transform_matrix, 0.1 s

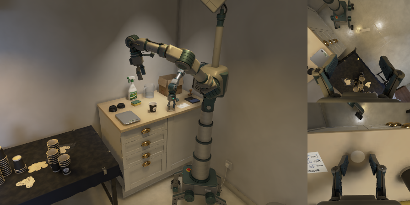R 307 -318 34, 0 0 -100, 77 64 0, 53. L 461 351 559, -24 0 -97, 0 100 0, 96. Base. Camera 224 1563 959, 12 -90 -42, -99 -14 0
right matrix: -0.641 0.768 0.004 0.307 0.768 0.641 0.002 -0.318 -0.001 0.004 -1.000 0.034; gripper: 0.053
left matrix: -0.970 0.000 -0.242 0.461 0.001 1.000 -0.002 0.351 0.242 -0.002 -0.970 0.559; gripper: 0.096
base: 0.000 0.000 0.000

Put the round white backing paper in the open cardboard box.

right matrix: -0.644 0.765 0.003 0.309 0.765 0.644 0.002 -0.321 0.000 0.004 -1.000 0.031; gripper: 0.017
left matrix: -0.970 0.000 -0.242 0.460 0.001 1.000 -0.003 0.351 0.242 -0.004 -0.970 0.559
